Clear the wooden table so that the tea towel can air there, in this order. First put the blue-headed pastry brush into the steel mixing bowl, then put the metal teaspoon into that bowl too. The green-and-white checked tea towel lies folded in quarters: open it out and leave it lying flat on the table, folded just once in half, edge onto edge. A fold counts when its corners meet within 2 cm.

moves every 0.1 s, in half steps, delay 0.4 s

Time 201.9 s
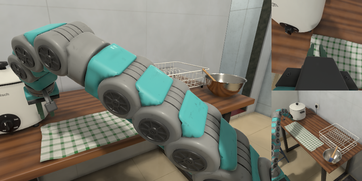C520 R427563366471585544583499555018e503516311

R527484490
hold
R503498500499502499500
hold
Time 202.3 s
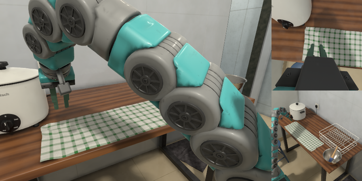C520 R442553361476588541589503546018e512509307

hold
R489510503
R472526508503500500500
R452546514506500500500
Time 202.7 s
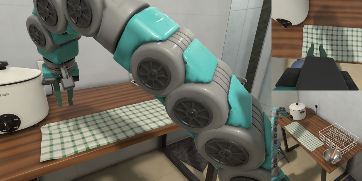C520 R444552360477589540590503544018e512509308

R439556515507500501500
R433562515508500503500
R433560515508498503500
R443554514506498503500
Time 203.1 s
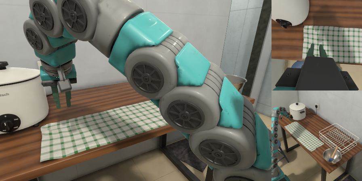C520 R439556362477588541590502544018e506513309

R456546513506500503500
R473532513
R484528510
R493524510
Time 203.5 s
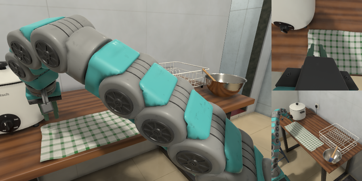C520 R423571366477586546589500545018e495523312

R497520508
R499516510
R497512508
R497510506
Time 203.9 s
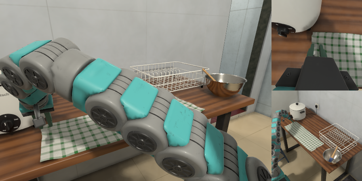C520 R419577368476585547590500544018e492527313

R497508506
hold
R501500501
hold
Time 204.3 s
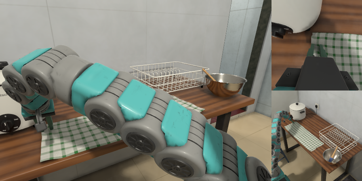C520 R418581370476585547590500544018e491529314

hold
R500496503
R500494506
R499496507
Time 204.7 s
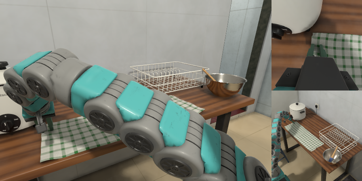C520 R418582371476585547590500545018e491529315

R499496507
R499496504
hold
hold
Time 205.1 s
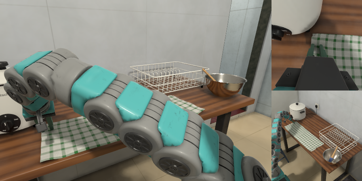C520 R417582372476585547590500545018e490530316

hold
hold
R503478503500500503500
R503462506501504507500
R504468504497514511500
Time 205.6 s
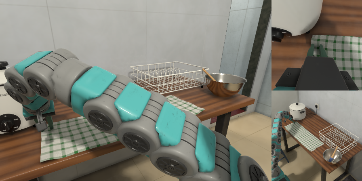C520 R417582373476585547590500545018e490531317

R503486503493524516500
R504494504490530518500
R506494503490530518500
R504494501490530518500
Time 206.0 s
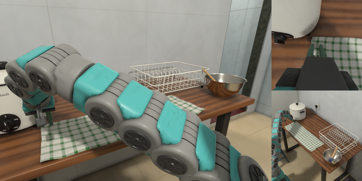C520 R417576373474584548592507538018e490529317

R503494503490530521500
R503494503490532521500
R503492503490532518500
R501494504489530517500
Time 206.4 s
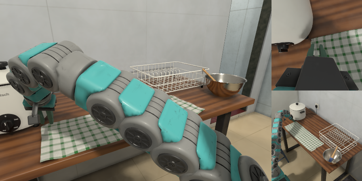C520 R417576374473584547596522515018e491528318

R504494504490530518500
R504494504491530520500
R504492504491530520500
R504494504490532518500
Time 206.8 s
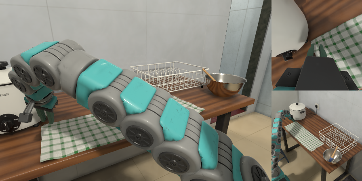C520 R417575375473584547594534492018e492528318

R504496504490532518500
R503496506490530518500
R506494506489530517500
R504496504489530517500
